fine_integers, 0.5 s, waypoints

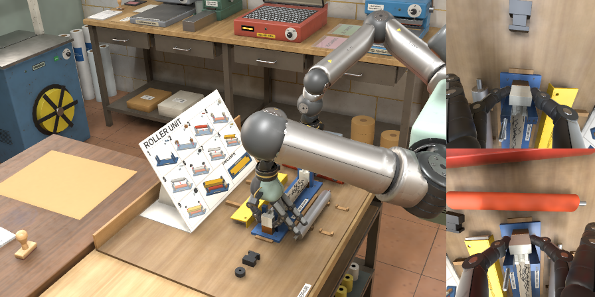R 487 -148 925, 0 -1 -100, -100 0 0, 29, tips 0 -25 145, 23 102 129, 0 22 146, -23 100 132. L 487 147 924, 0 0 -100, 100 0 0, 29, tips 0 24 145, 23 -100 131, 0 -23 147, -23 -102 130. Base. Camera -54 1201 1825, 47 -73 -49, -86 -51 -5
48745,-14755,92513,22203,-22160,47,2926,0,-2495,14493,2303,10248,12934,0,2201,14626,-2303,9985,13166,48692,14734,92404,-22191,-22214,11,2926,0,2443,14515,2303,-10031,13128,0,-2253,14654,-2303,-10154,13021,0,0,0

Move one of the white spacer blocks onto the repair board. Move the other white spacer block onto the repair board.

48765,-14729,94779,22212,-22166,36,1204,0,1005,12693,2303,8976,13931,0,-2689,11476,-2303,9059,13897,48705,14675,94651,-22197,-22218,16,1197,0,-1057,12715,2303,-8944,13938,0,2647,11454,-2303,-8988,13900,12,3,1
